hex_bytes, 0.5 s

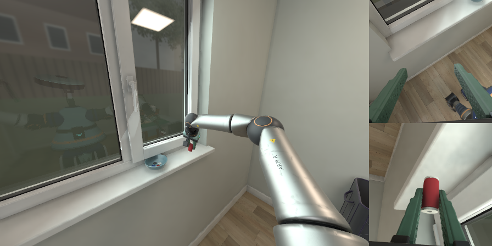R 40 333 661, 3 84 54, -89 -23 40, 25. L -395 63 2, -7 81 58, 98 -5 18, 80. Camera 422, 0 27 96, 100 0 0

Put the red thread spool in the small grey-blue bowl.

90284A6187649FEBF8FFA800800800800800800000
